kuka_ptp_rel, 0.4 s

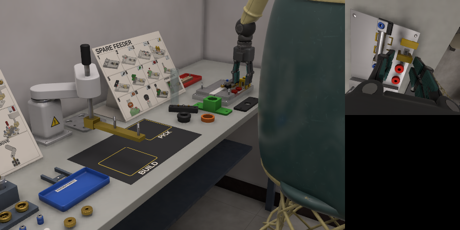R joints 150 37 -28 113 -32 -26 -103, 521 -632 916, 0 0 -100, -100 3 0, 48. Torso joints 685. Base. Camera -132 960 1449, 50 -78 -38, -84 -54 0

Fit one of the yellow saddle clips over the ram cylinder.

PTP_REL {A1 -0.53, A2 0.23, A3 0.17, A4 -0.19, A5 -0.11, A6 0.27, A7 0.06}
